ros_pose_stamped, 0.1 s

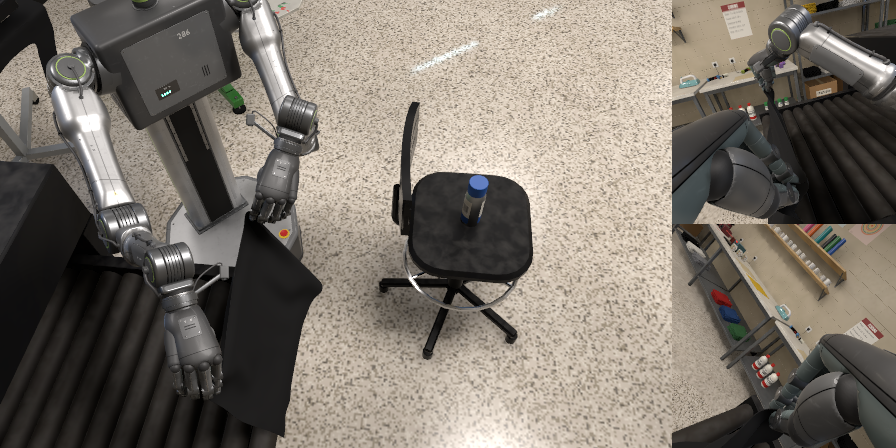R 953 -377 1148, 33 -29 -90, 92 -11 37, 0, tips 17 46 149, 25 60 149, 5 60 150, -15 57 145, -33 60 130. L 666 -90 1148, -14 -41 -90, -76 63 -17, 0, tips 18 -47 149, 25 -62 150, 5 -58 150, -15 -57 145, -33 -60 130. Camera 1396 -335 2145, -48 30 -82, 61 79 -7
right_pose: {position: {x: 0.9530, y: -0.3768, z: 1.1479}, orientation: {x: 0.746, y: 0.628, z: 0.034, w: 0.220}}
right_gripper: {position: 0.0000}
right_thumb: {thumb_x: 0.0174, thumb_y: 0.0458, thumb_z: 0.1486}
right_index: {index_x: 0.0247, index_y: 0.0598, index_z: 0.1495}
right_middle: {middle_x: 0.0049, middle_y: 0.0604, middle_z: 0.1500}
right_ring: {ring_x: -0.0149, ring_y: 0.0574, ring_z: 0.1451}
right_little: {little_x: -0.0327, little_y: 0.0595, little_z: 0.1297}
left_pose: {position: {x: 0.6656, y: -0.0903, z: 1.1485}, orientation: {x: 0.397, y: -0.890, z: 0.163, w: 0.153}}
left_gripper: {position: 0.0000}
left_thumb: {thumb_x: 0.0176, thumb_y: -0.0471, thumb_z: 0.1490}
left_index: {index_x: 0.0247, index_y: -0.0622, index_z: 0.1501}
left_middle: {middle_x: 0.0051, middle_y: -0.0578, middle_z: 0.1499}
left_ring: {ring_x: -0.0150, ring_y: -0.0570, ring_z: 0.1451}
left_little: {little_x: -0.0330, little_y: -0.0595, little_z: 0.1302}

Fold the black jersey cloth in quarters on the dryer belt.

right_pose: {position: {x: 0.9271, y: -0.4031, z: 1.1382}, orientation: {x: 0.768, y: 0.598, z: -0.025, w: 0.227}}
right_thumb: {thumb_x: 0.0197, thumb_y: 0.0640, thumb_z: 0.1424}
right_index: {index_x: 0.0243, index_y: 0.0497, index_z: 0.1454}
right_middle: {middle_x: 0.0049, middle_y: 0.0549, middle_z: 0.1473}
right_little: {little_x: -0.0326, little_y: 0.0598, little_z: 0.1296}
left_pose: {position: {x: 0.6399, y: -0.1167, z: 1.1406}, orientation: {x: 0.337, y: -0.898, z: 0.162, w: 0.233}}
left_thumb: {thumb_x: 0.0192, thumb_y: -0.0658, thumb_z: 0.1425}
left_index: {index_x: 0.0245, index_y: -0.0512, index_z: 0.1459}
left_middle: {middle_x: 0.0055, middle_y: -0.0524, middle_z: 0.1471}
left_little: {little_x: -0.0322, little_y: -0.0602, little_z: 0.1302}
